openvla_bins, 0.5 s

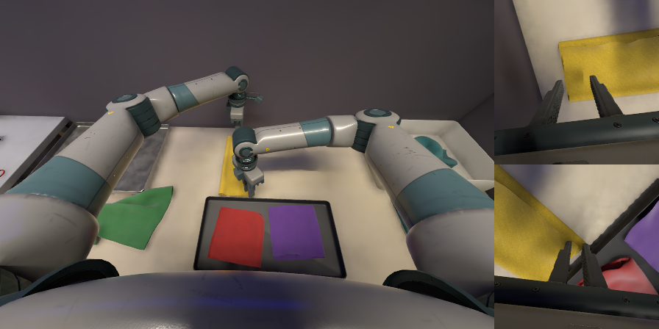R 9 105 696, 6 64 76, 53 63 -57, 20. L -36 -146 823, 0 56 83, -4 83 -56, 51. Base. Camera 659, 0 -56 -83

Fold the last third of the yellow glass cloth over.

127 127 129 128 128 128 23 128 128 128 128 128 128 100 128 128 128
